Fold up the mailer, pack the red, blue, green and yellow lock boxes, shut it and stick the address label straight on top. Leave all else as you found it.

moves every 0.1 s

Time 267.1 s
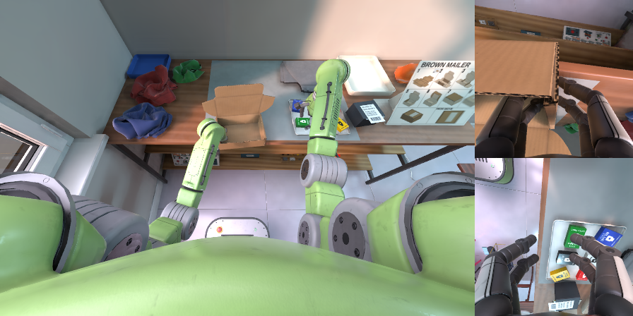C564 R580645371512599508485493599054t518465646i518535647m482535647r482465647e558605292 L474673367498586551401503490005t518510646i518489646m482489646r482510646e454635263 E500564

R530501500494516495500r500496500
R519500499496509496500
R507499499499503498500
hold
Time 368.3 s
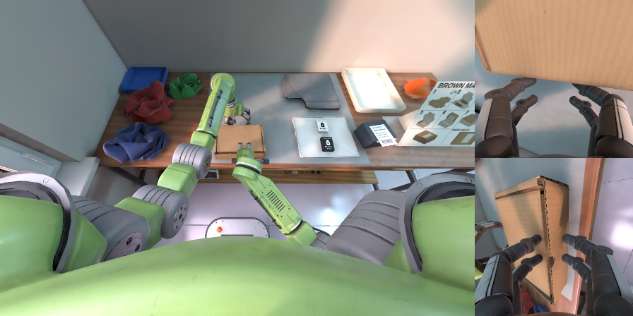C564 R507665335500579562500562421032t518473646i518521646m482521646r482472646e556626239 L502665383526596508403526500055t518535646i518464647m482465647r482536646e465612304 E500564

R500494497t500499500i500504500m500504500r500500501 L499494501
R501487496t500499500i500505500m500505500 L498488502t500498501i500503500m500503500r500497500
R509479495502499500500t500494501i500510501m500510501r500494501 L497479503t500497499i500505499m500506499r500494499
R519477494504497500500t500498501i500506501m500506501r500498500 L495474503501500501500t500490498i500515497m500515497r500485497
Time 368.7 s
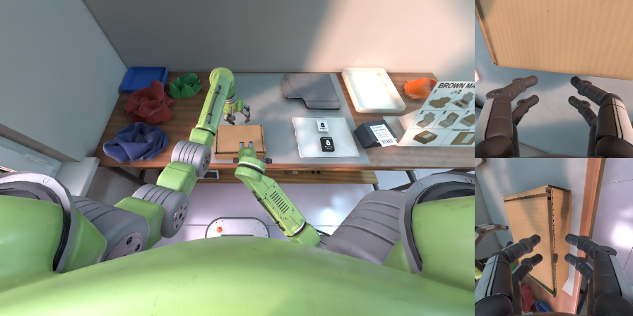C564 R509659334499578563501563422042t518470647i518528647m482528646r482471647e558625237 L501659384526596509403526500049t518533646i518468646m482468646r482532646e465610304 E500564

R528478494505496500500t500497501i500505501m500505501r500497500 L490473498502500504500t500496500i500504500m500504500r500497500
R533482495506495500500t500501500i500501500m500501500r500501500 L484477491504500507500t500494501i500505501m500505501r500495501
R534484495507495500500 L481481486505499508500i500502502m500502502r500498502
R533485495507496500500t500502499i500498499m500499499 L479483484505499509500t500494501i500506501m500507501r500494501
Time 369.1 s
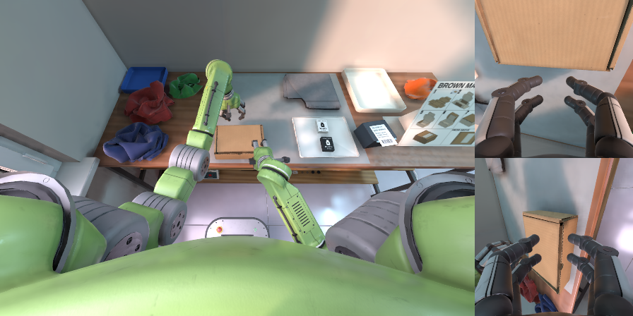C564 R523651332494572569506569428044t518470647i518530647m482530647r482470647e562621225 L494650381517597515401517501035t518526647i518475647m482475647r482525647e464610301 E500564

R530487496506496500500i500498500m500498500r500501500 L479484483505500509500t500490500i500511500m500511500r500489500
R525489497505497500500i500498500r500502500 L479484484505500509500t500496499i500505499m500505499r500496499
R519491498504497500500t500504499i500495499m500495499r500506498 L481486486504499509500t500489496i500515495m500516494r500485495
R513494497503498500500t500501500i500499500m500499500r500501500 L485489488503499507500t500496500i500503500m500504500r500497500
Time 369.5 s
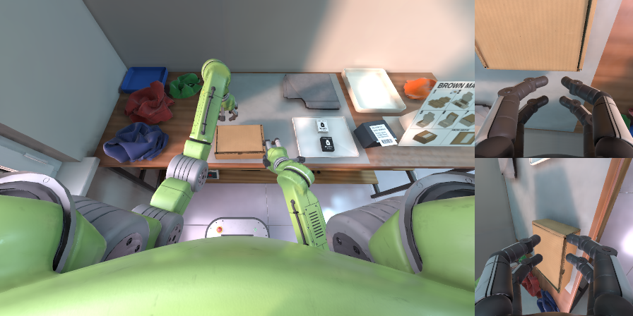C564 R533647332490568573509574433038t518473646i518527646m482527646r482474646e558619214 L486644375505597522400505501014t518516645i518486645m482487644r482515645e463612294 E500564

R507497498 L489492491502500505500t500497501i500503501m500503501r500497501
Rt500498501 L491494493502500504500t500499502i500500502m500500502r500500502
Rr500499500 Lt500496501i500503501m500503501r500497501
Ri500501500 Lt500495500i500505500m500505500r500496500
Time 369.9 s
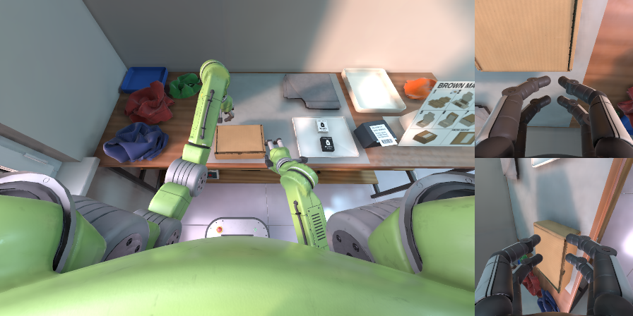C564 R534647331489567573509574433039t518472647i518527647m482527646r482472647e557618212 L483642373500597524400500501011t518514647i518487646m482488646r482514646e462613291 E500564

Lt500495500i500505500r500496500
Lt500494500i500505500m500505500r500495500
R500499499 Lt500495500i500505500m500505500r500495500 E498499
Lt500495500i500505500r500495500 E482493
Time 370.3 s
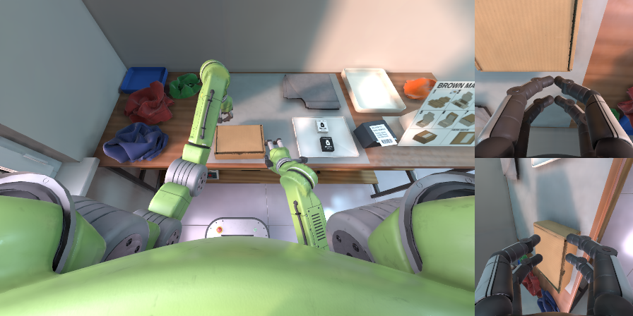C564 R533647332489567573509574433040t518472647i518528647m482527646r482472647e557618212 L482642373500597524400500500000t518507647i518493647m482494647r482508647e462613291 E500564

Lt500498499i500503499m500503499r500498499 E452480
Lt500489495i500515493m500515493r500485493 E417465
Lt500481490i500526485m500526485r500475486 E388453
Lt500478487i500531480m500530480r500470481 E374447
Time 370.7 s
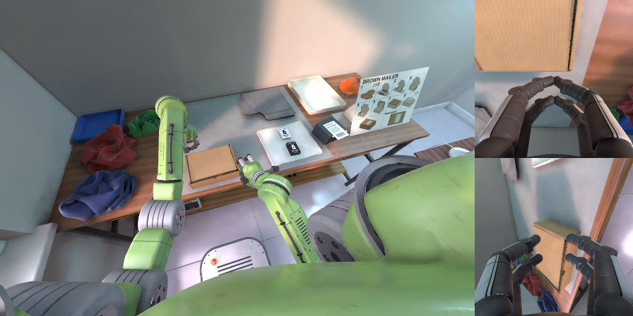C557 R506648335470567568527574438040t518472647i518528647m482527646r482472647e561620227 L446644361494597523404500473000t518505646i518494647m482496646r482506646e449615277 E484557

Li500530481m500529481r500471482 E377448
E398457
Lt500480488 E432471
hold
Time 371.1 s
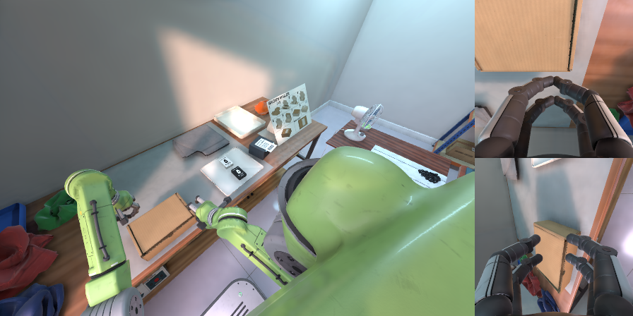C545 R459652324442567546552574458040t518472647i518528647m482527646r482472647e558624253 L393647319484597518427500432000t518504646i518494646m482496646r482506646e435619245 E457546

hold
hold
hold
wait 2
Lt500481489i500528483m500527483r500473484
